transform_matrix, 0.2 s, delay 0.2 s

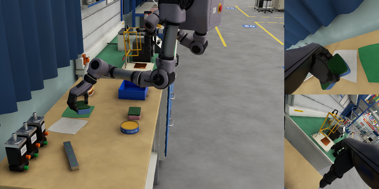R 419 -331 247, -1 -9 -100, 53 -85 7, 96, tips 15 -12 123, 26 105 124, 5 106 125, -16 106 122, -40 102 103. L 449 374 105, 0 1 -100, -62 -78 0, 44, tips 15 -13 125, 23 -73 125, 5 -71 126, -13 -67 123, -32 -66 110. Base. Camera -455 1478 750, 42 -82 -38, -89 -45 1
right matrix: 0.850 0.526 -0.013 0.419 0.523 -0.848 -0.088 -0.331 -0.057 0.068 -0.996 0.247; gripper: 0.096; thumb: 0.015 -0.012 0.123; index: 0.026 0.105 0.124; middle: 0.005 0.106 0.125; ring: -0.016 0.106 0.122; little: -0.040 0.102 0.103
left matrix: 0.781 -0.625 -0.001 0.449 -0.625 -0.781 0.006 0.374 -0.005 -0.004 -1.000 0.105; gripper: 0.044; thumb: 0.015 -0.013 0.125; index: 0.023 -0.073 0.125; middle: 0.005 -0.071 0.126; ring: -0.013 -0.067 0.123; little: -0.032 -0.066 0.110
base: 0.000 0.000 0.000

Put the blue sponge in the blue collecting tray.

right matrix: 0.850 0.526 -0.012 0.419 0.523 -0.848 -0.088 -0.331 -0.057 0.069 -0.996 0.247
left matrix: 0.557 -0.831 0.002 0.433 -0.831 -0.557 0.005 0.327 -0.003 -0.004 -1.000 0.111; gripper: 0.028; thumb: 0.015 -0.022 0.124; index: 0.023 -0.070 0.125; middle: 0.005 -0.068 0.125; ring: -0.013 -0.064 0.122
